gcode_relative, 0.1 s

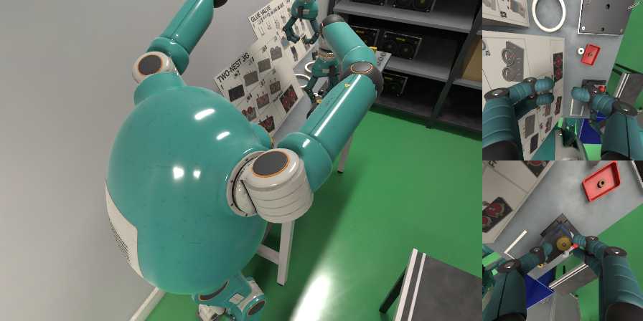R 522 94 999, -1 2 -100, 96 -29 -1, 31, tips 0 -24 145, 12 23 146, -12 24 147. L 587 264 1110, -1 0 -100, 37 -93 0, 23, tips 0 21 129, 12 -19 130, -12 -19 130. Base. Camera -222 -502 1619, 40 59 -70, 80 -60 -4

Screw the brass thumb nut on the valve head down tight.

T1 G91 G1 X-0.3 Y-0.4 Z-0.2 A-0.3 B-0.4 C11.9 S31.6
T2 G91 G1 X0.0 Y0.0 Z0.0 A0.0 B0.0 C0.0 S22.2
